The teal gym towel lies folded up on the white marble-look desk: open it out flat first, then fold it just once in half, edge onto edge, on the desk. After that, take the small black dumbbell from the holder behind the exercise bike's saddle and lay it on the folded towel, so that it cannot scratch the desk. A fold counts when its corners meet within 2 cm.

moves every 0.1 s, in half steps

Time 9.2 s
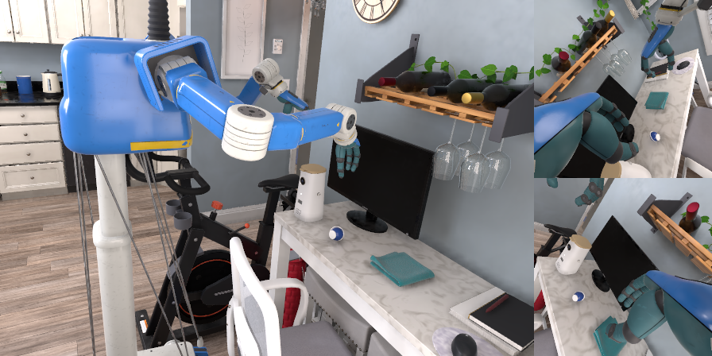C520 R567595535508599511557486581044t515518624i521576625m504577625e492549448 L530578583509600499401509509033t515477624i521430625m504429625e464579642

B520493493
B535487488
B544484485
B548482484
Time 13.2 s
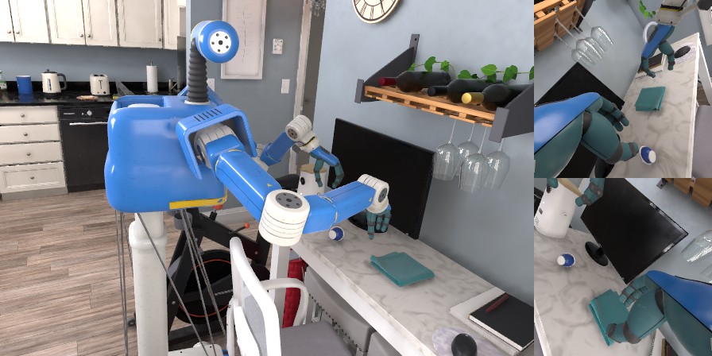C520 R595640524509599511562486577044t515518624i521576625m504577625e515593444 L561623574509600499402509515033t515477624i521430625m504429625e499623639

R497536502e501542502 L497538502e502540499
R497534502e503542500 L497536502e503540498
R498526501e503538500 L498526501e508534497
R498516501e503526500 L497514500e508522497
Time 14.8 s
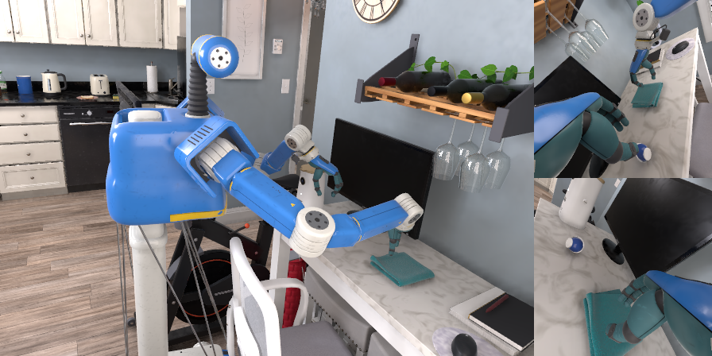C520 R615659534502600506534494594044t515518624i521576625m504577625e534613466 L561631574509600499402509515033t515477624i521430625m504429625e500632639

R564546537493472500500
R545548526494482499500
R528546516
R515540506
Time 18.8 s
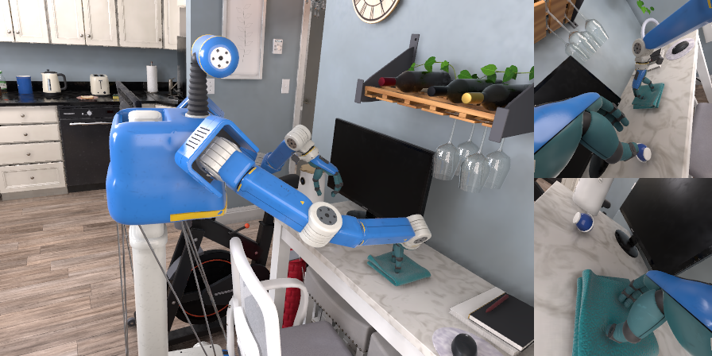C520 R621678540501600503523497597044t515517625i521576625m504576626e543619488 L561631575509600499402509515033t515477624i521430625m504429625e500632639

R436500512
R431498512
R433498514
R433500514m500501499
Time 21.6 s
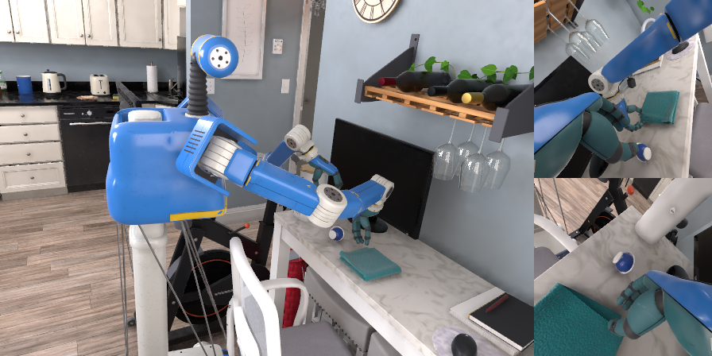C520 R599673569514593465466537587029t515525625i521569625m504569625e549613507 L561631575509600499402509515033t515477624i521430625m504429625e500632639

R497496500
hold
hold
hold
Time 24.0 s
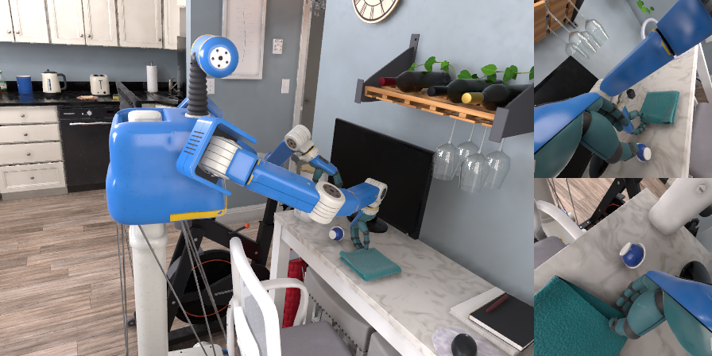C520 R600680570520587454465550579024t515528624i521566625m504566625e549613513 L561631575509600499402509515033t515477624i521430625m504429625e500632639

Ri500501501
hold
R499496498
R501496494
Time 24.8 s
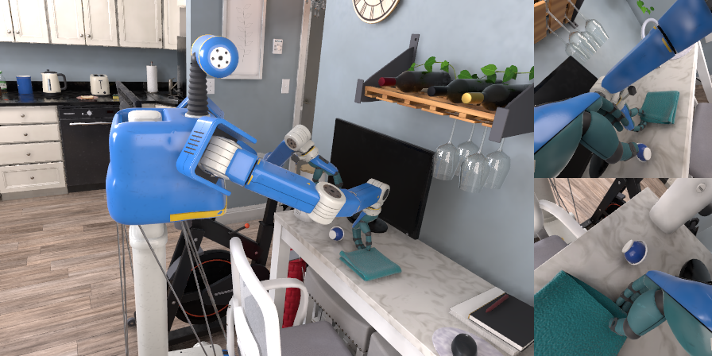C520 R602679567520587454465550579024t515527624i521567626m504566625e549613512 L561631575509600499402509515033t515477624i521430625m504429625e500632639

R505496486
R503496488i500499500
R503494488498502501500
R501492489
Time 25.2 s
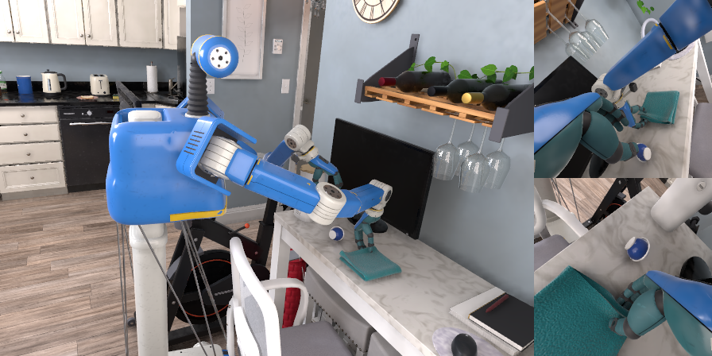C520 R603679564520586454466550579024t515527624i521566626m504566625e549613511 L561631575509600499402509515033t515477624i521430625m504429625e500632639

R503490490500500500500
R501492492
R501492492
Rt500504501i500493500m500495500
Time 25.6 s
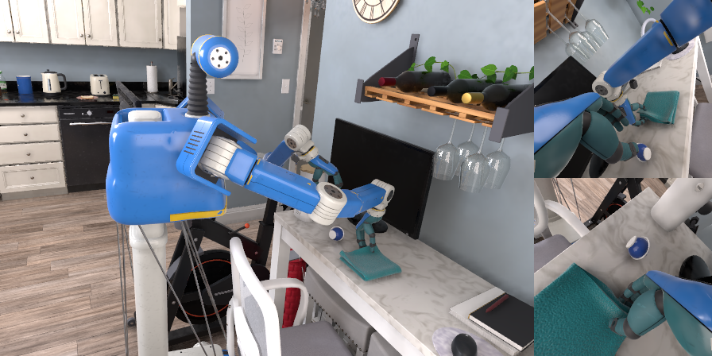C520 R604678562520587454465550579024t515527624i521566626m504566625e549612510 L561631575509600499402509515033t515477624i521430625m504429625e500632639

hold
R497498502t500504500i500493499m500495500
R496500505t500506500i500493500m500495500
R495500506t500506500i500494500m500495500
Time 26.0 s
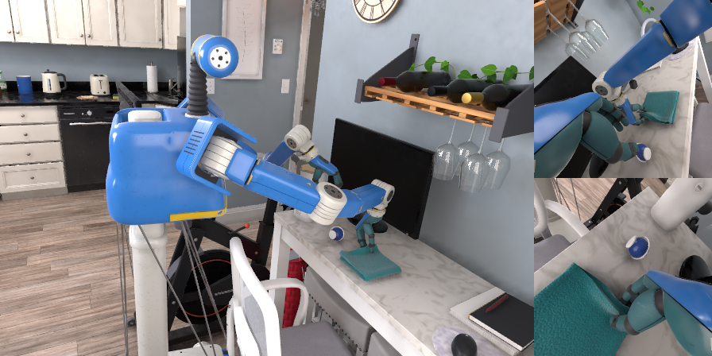C520 R604678563520587454465550579010t516533625i521557626m504559625e549612510 L561631575509600499402509515033t515477624i521430625m504429625e500632639

R495500506i500494500m500495500
R495500506t500507500i500492499m500495500
R495500506t500508499i500492498m500494500
R494500505t500504499i500492498m500494500
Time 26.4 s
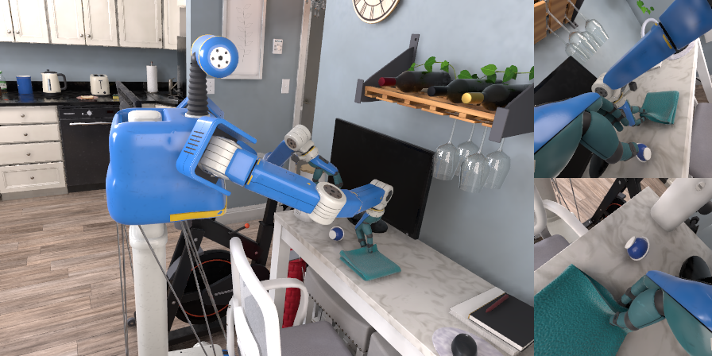C520 R603679564520587454465550579005t516534626i522553626m504554626e549613511 L561631575509600499402509515033t515477624i521430625m504429625e500632639

R494500505i500496499m500493499
R495500504t500508498i499496499
Rt501521494i498489496m500495497
R497494500t502531488i498483492m501493495
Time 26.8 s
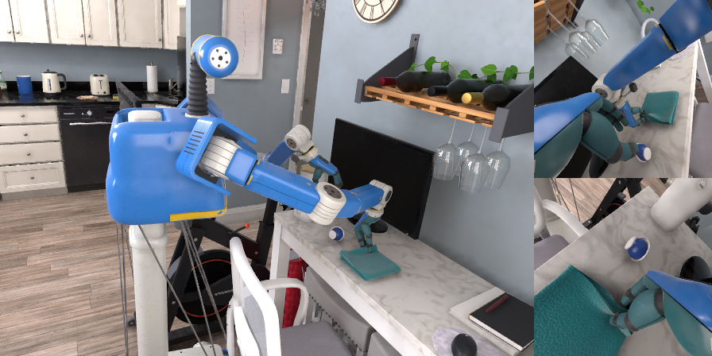C520 R603679564520586454465550579003t515533626i521552626m504551626e549613511 L561631575509600499402509515033t515477624i521430625m504429625e500632639

R496486498503504500500t503537484i498478490m501490494
R494474495506508501500m501490494
R491462492507510502500
R491454489508512504500
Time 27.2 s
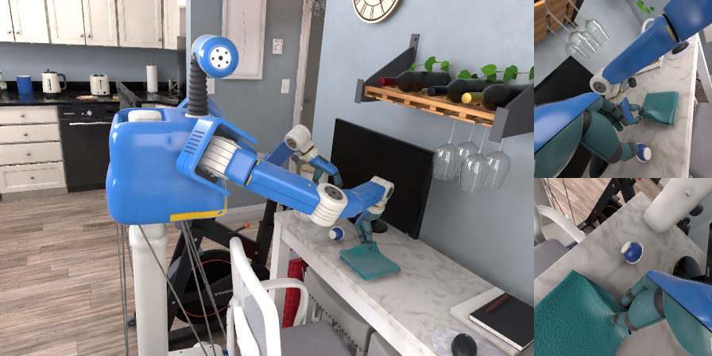C520 R602674563516588456469547583002t515535626i520551626m504552626e549612507 L561631575509600499402509515033t515477624i521430625m504429625e500632639

R489450486511516504500
R484448479512520503500
R477442467516524505500
R473438458519528505500
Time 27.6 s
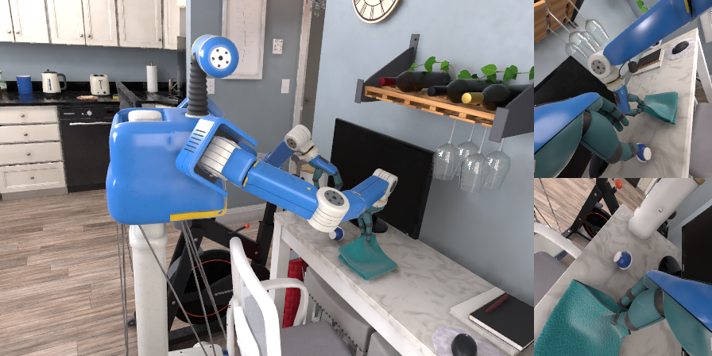C520 R598663558508593464482537591002t515535626i520552626m504552626e548611496 L561631575509600498402509515033t515477624i521430625m504429625e500632639

R468440452521530504500
R469446446520532503500e472494411
R474462437521532501500e464494407
R480478427521530501500
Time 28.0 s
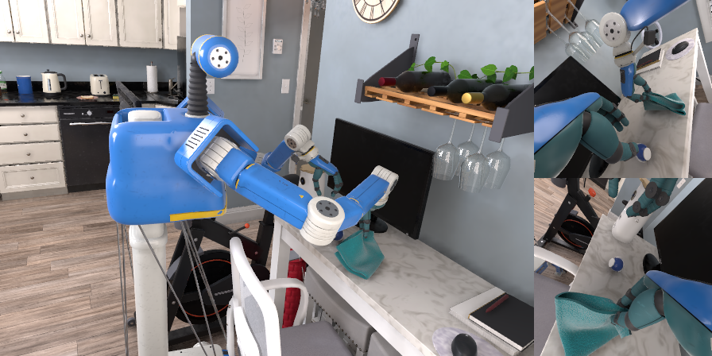C520 R593654546500598478503522597002t514535625i520552626m504553626e542610476 L561631574509600498402509515033t515477624i521430625m504429625e500632639

R482490421520530500500
R484494424517528499500
R487496437514524499500
R488496459510516500500
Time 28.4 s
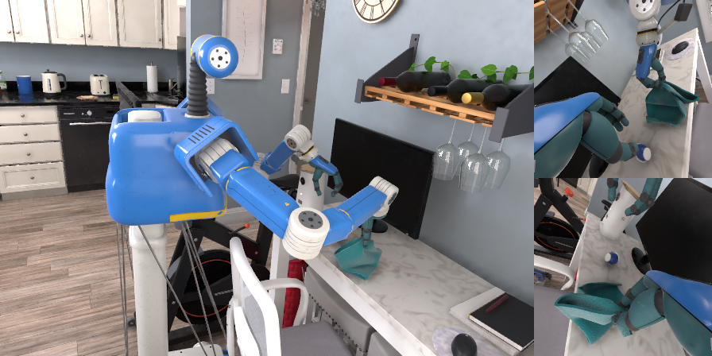C520 R590654532498599490521510597002t514536625i520552626m504553626e530610459 L561630574509600499402509515033t515477624i521430625m504429625e500633639

R493498480
hold
R500496503500500500500
hold
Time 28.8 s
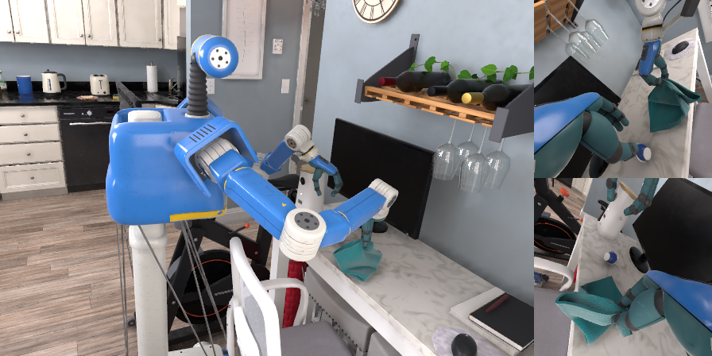C520 R590654531497600491523509597002t514536625i520552626m504553626e528610456 L561631575509600499402509515033t515477624i521430625m504429625e500633639

hold
hold
L508512497500496500500
L521532491500494500500e504494502
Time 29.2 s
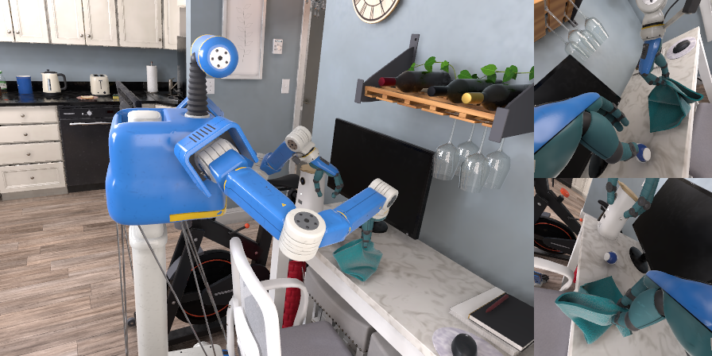C520 R590653531497600491523509597002t514536625i520552626m504553626e528610456 L563633574508600499401509514033t515477624i521430625m504429625e500633638

L536554485500490503500e507490502
L548566483500486503500e508492491
L553574480500484503500e513488487
L551574478498486501500e514492479
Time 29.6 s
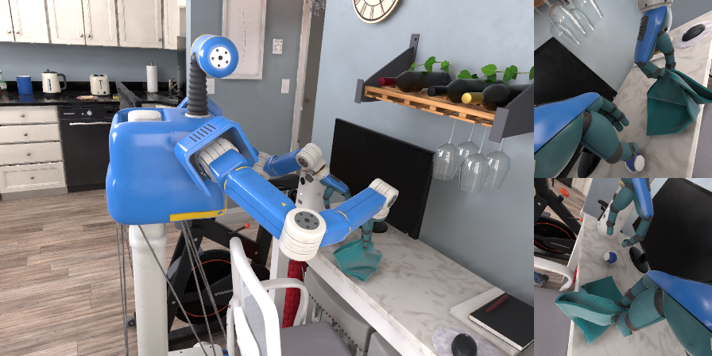C520 R590654531497600491523509597002t514536625i520552626m504553626e528610456 L573647570506600500400506504033t515477624i521430625m504429625e502631637

L551574481500486500500e510500467
L551574481498484501500e509506455
L551574481498484501500
L548574481498486501500
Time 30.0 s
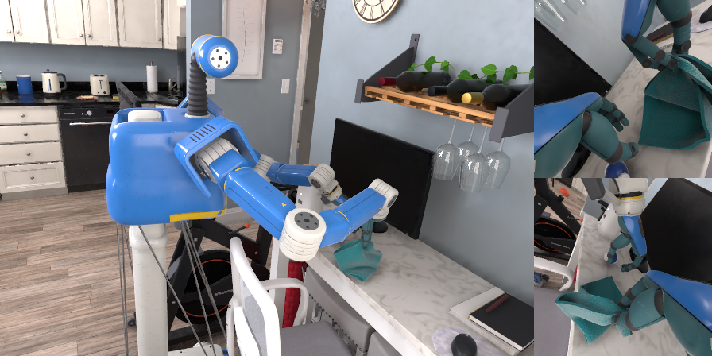C520 R590654531497600491523509597002t514536625i520552626m504553626e528610456 L584663566504600500400504493033t515477624i521430625m504429625e504631629

L536568485500490500500
L523558490500492500500
L509548495
L502540499
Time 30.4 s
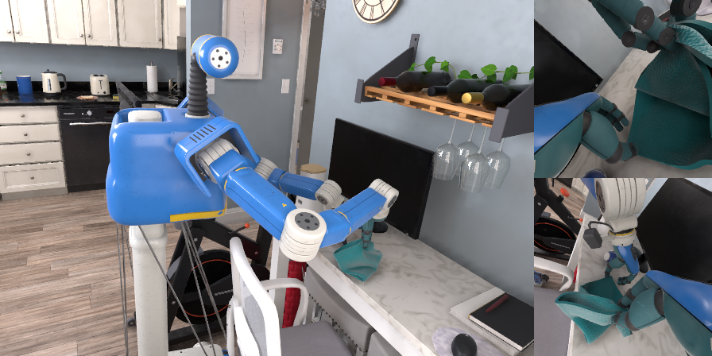C520 R590654531497600491523509597002t514536625i520552626m504553626e528610456 L589676563503600500401503488033t515477624i521430625m504429625e504632621

L497532502
L497520502
L497510502
hold
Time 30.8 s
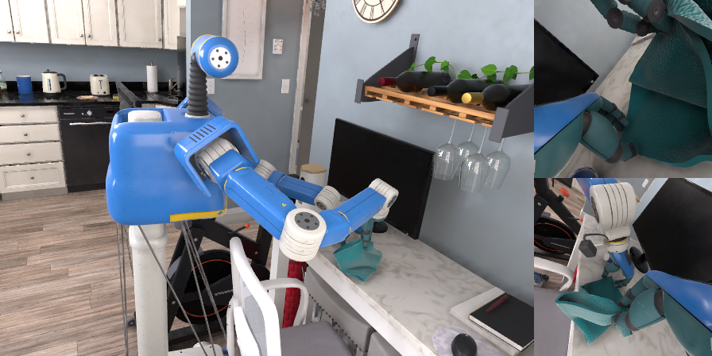C520 R590654531497600491523509597002t514536625i520552626m504553626e528610456 L589680564503600500401503488033t515477624i521430625m504429625e503634621

hold
Lt500498500i500501500
Lt500494499i500504499m500501500
Lt501491499i500506499m500503500
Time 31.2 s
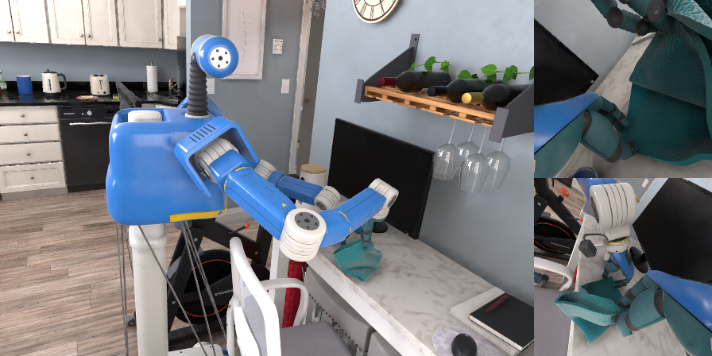C520 R590654531497600491523509597002t514536625i520552626m504553626e528610456 L589680564504600500401504488028t515474624i521432625m504430625e503634621

Lt500502500i500499500m500500501
hold
L497498500i500496501
L497500500t500502501
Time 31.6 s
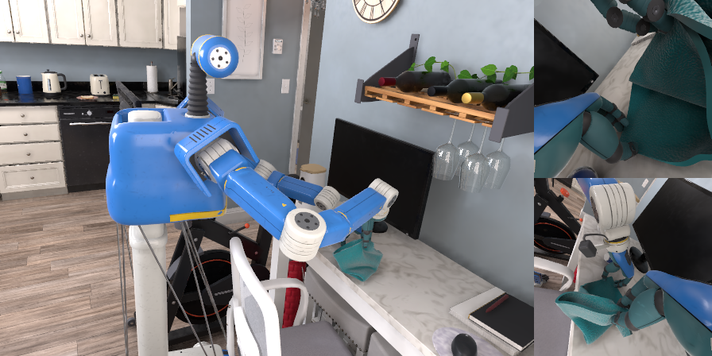C520 R590654531497600491523509597002t514536625i520552626m504553626e528610456 L589680564504600500401504488032t515476624i521430625m504430626e503634621

L497502500
L497504502t500496500i500504500m500506499
L497504502t500495500i500505500
Lt500495500i500505500m500506500
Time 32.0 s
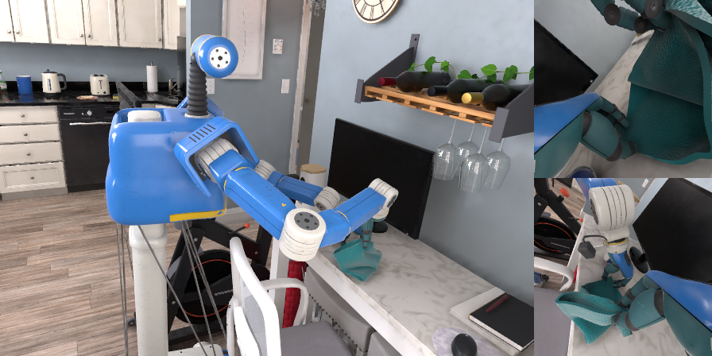C520 R589653531497600491523509597002t514536625i520552626m504553626e528610456 L589681563504600500401504489025t515474624i521433625m504435625e502634620

Lt500496500i500505500m500505500
L500504503t500496500i500505500m500505500
Lt500495500i500505500m500505500
Li500505500m500505500
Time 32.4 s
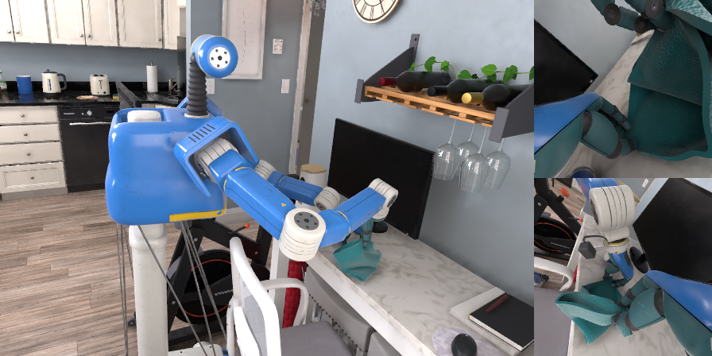C520 R589653531497600491523509597002t514536625i520552626m504553626e528610456 L589681563504600500401504489015t515470625i521439626m504440625e502634620

Lt500495500i500505500m500505500
L497502502t500495500i500506500m500505500
Lt500495500i500506500m500505500
Lt500494500i500506500m500505500
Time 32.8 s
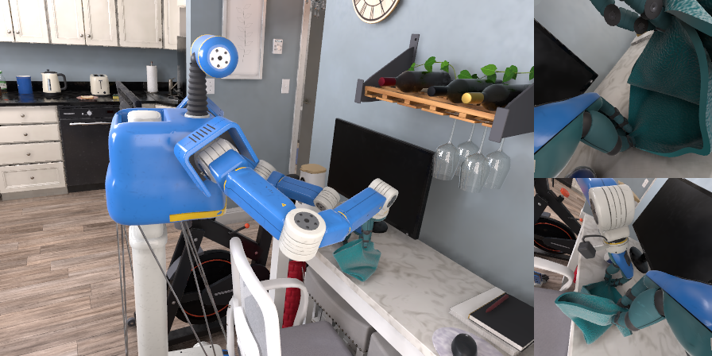C520 R590654531497600491523509597002t514536625i520552626m504553626e528610456 L589681563504600500401504489005t515465625i521445626m504446626e502634620

Lt500494500i500507500m500505500
Lt500493500i500507499m500506500
Lt500496499m500504499
R498498501 Lt501485495i499511496m500506497
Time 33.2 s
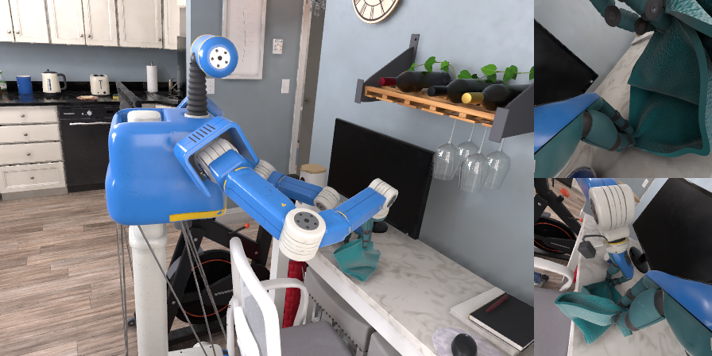C520 R589653531497600491523509597002t514536625i520552626m504553626e528610456 L589681563504600500401504489001t515465626i522449626m504449627e502634620

Lt503474490i498517493m501509495
Lt504465484i497522489m501512493
hold
hold
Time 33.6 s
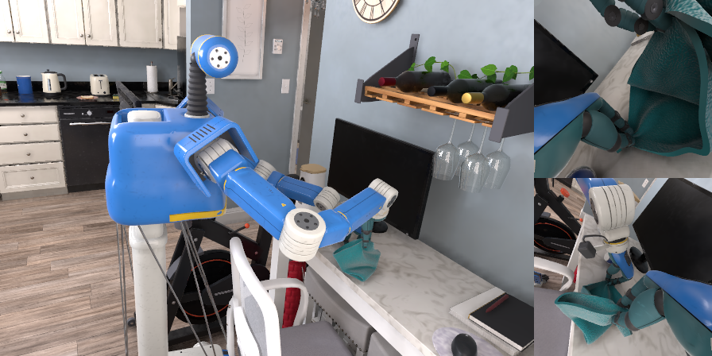C520 R589654531497600491523509597002t514536625i520552626m504553626e528610456 L589681563504600500401504489000t515464625i521451625m505449626e502634620

Lt504466485
hold
L498502501
hold
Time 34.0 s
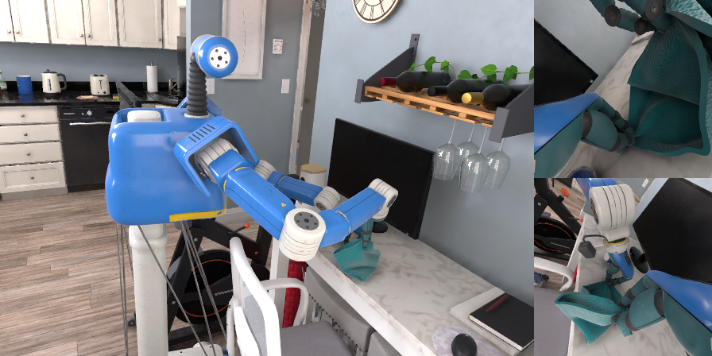C520 R589654531497600491523509597002t514536625i520552626m504553626e528610456 L589681563504600500401504489000t515463625i521450625m505449626e502634620

hold
hold
hold
hold
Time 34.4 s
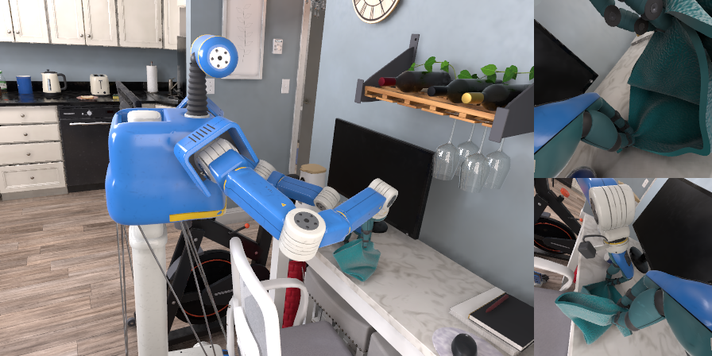C520 R589654531497600491523509597002t514536625i520552626m504553626e528610456 L589681563504600500401504489000t515463625i521450625m505449626e502634620

hold
hold
hold
R508522507 L498496501
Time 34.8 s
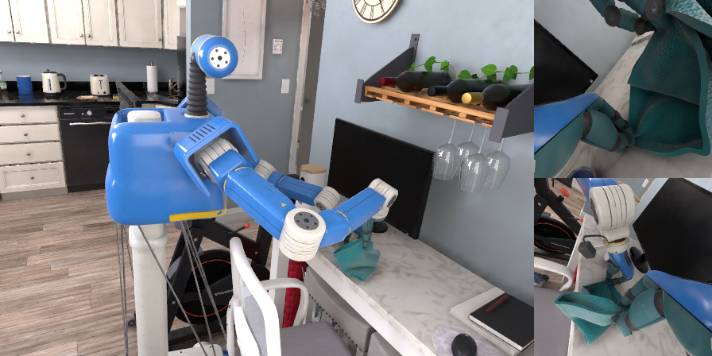C520 R590654531498600491523509597002t514536625i520552626m504553626e528610456 L589681563504600500401504489000t515463625i521450625m505449626e502634620

R519546511 L497490500
R521558514 L496484498
R521554514t505533485 L496480498
R513538510t504522491i500490495m500497496 L495478496
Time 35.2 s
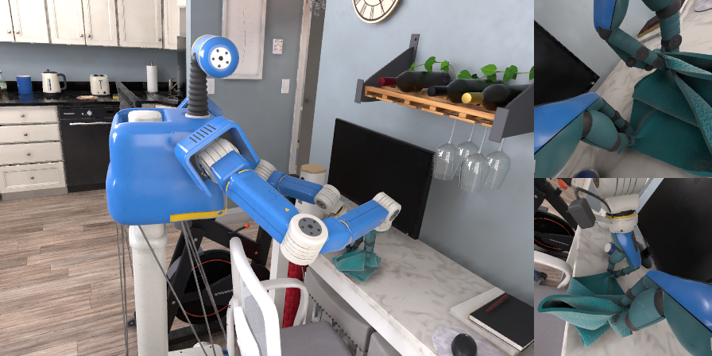C520 R594666533497600491523509597002t514536625i520552626m504553626e529615461 L589678563503600500401503488000t515463625i521450625m505449626e503634620

R505520506t502498498i501510500m500514500 L493480498
R500508503t501480500i500522500m500520500 L493480498
R498504501t501477500i499525499m500523500 L493480498
R498502501t501480500i499520499 L495478496
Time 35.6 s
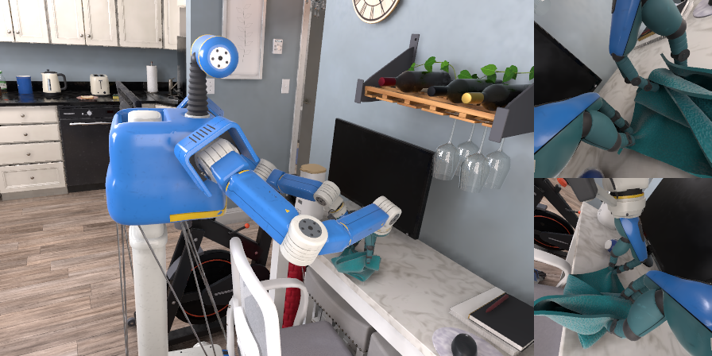C520 R595668534497600491523509597041t515519625i521574626m504575626e530617463 L588675562504600500401504489000t515463625i521450625m505449626e503633620

Rt500492499i500508499m500507499 L496482498
R496498501t500499500m500501500 L497488500
Rt500501500
hold
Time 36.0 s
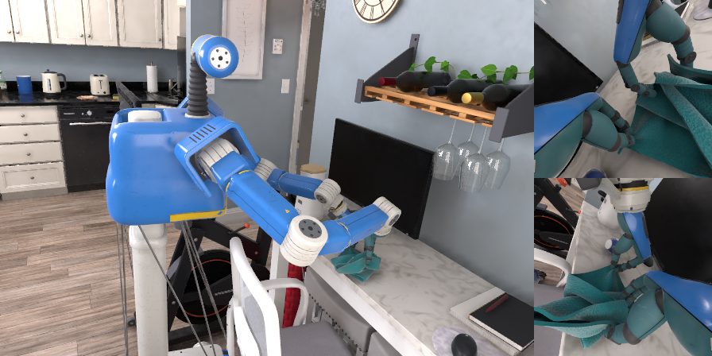C520 R595669534497600491523509597049t515515624i521579625m504578625e530617463 L588673562503600500401503488000t515463625i521450625m505449626e504633620

hold
hold
hold
R498498501
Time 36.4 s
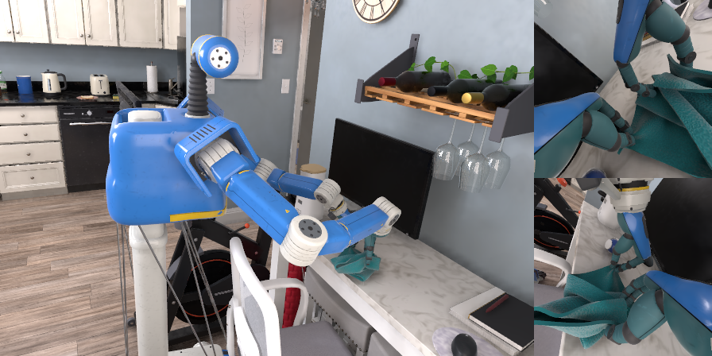C520 R595669534497600491523509597049t515515624i521579625m504578625e530617463 L588673562504600500401504488000t515463625i521450625m505449626e504633620

R500498503
hold
R497496502
hold
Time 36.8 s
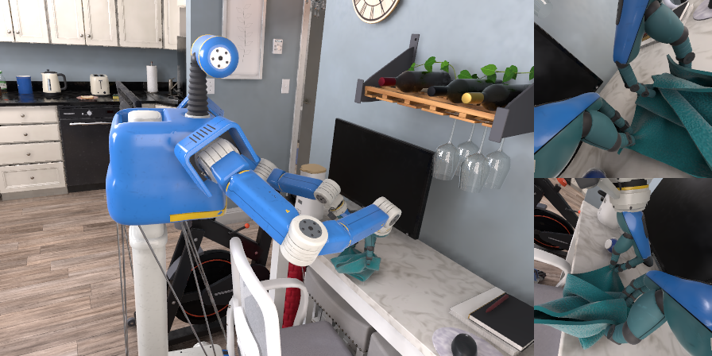C520 R595669534497600491523509597049t515515624i521579625m504578625e530617463 L588673562504600500401504488000t515463625i521450625m505449626e504633620

hold
hold
R498490494502500499500 L497480500
R497484487506502498500 L499462496500502497500
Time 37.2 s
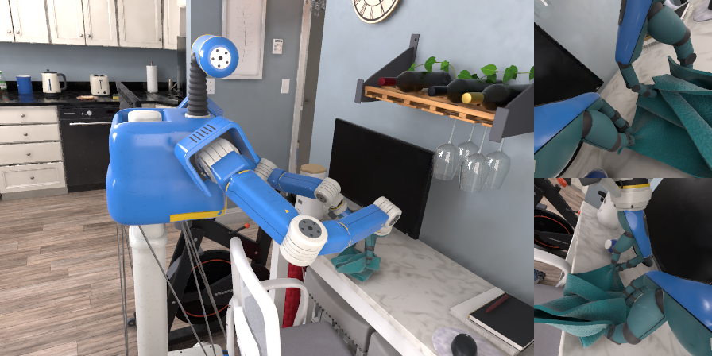C520 R595668533498600492523508597049t515515624i521579625m504578625e530617462 L588671561504600500401504489000t515463625i521450625m505449626e504632620

R497480482506502498500 L502440493502504496500
R497480482506502498500 L502426493501504494500
R497476477508504497500 L504416492501504494500
R500470470510504497500 L504418492501504494500e523464500
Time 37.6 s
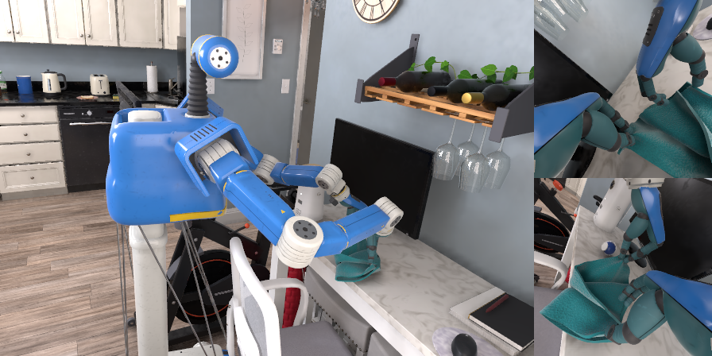C520 R595664529500600498526502597049t515515624i521579625m504578625e527616458 L589656559507600501401508492000t515463625i521450625m505449626e507628620

R499468466512504496500 L503416490501506494500
R499466466512504496500 L504416492501506494500
R497466467512504496500 L504416492499506496500
R499464466513504497500 L502416493499504496500
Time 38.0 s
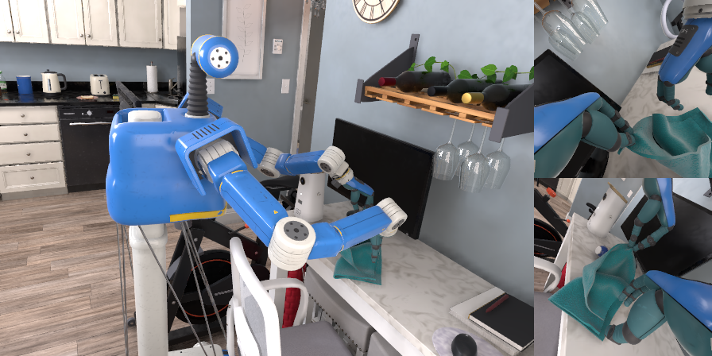C520 R596657521503600507528493596049t515515624i521579625m504578625e521614452 L591639557511599500401511496000t515463625i521450625m505449626e511620620

R497466467513504497500 L500418493501504494500
R500466467512504496500 L496416495501502494500e522448503
R501466472510502497500 L493418500501500494500e525434519
R504462472510502497500 L488418507501498494500e524426527
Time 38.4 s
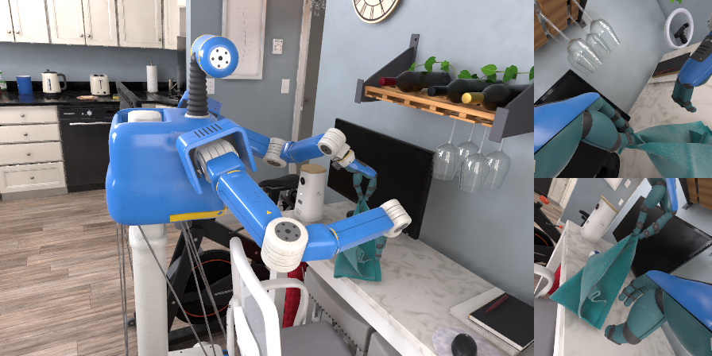C520 R597651515505599516530484594049t515515624i521579625m504578625e517612448 L591623556515599501401515497000t515463625i521450625m505449626e516610622

R503460475510502497500 L482418509500496493500e521422527
R505460476512502496500 L480418510501494494500e517418525
R506460478512502496500 L480418510501496494500e513418523
R509460478510500497500 L479416509501496494500e509416518
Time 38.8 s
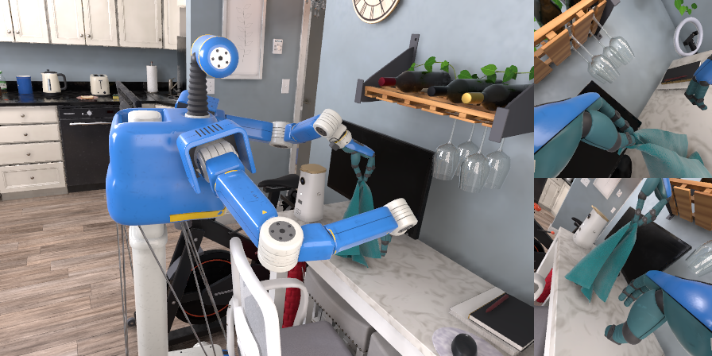C520 R598643510508597524531475592049t515515624i521579625m504578625e514611446 L587606558520598502402520494000t515463625i521450625m505449626e519594628

R510458480509500495500 L479418509501494494500e504430512
R509460483509500495500 L480420510499494496500e503450500
R506468485508500497500 L480420510499496496500e503458498
R504472489506500498500 L480420510501496494500e501460494
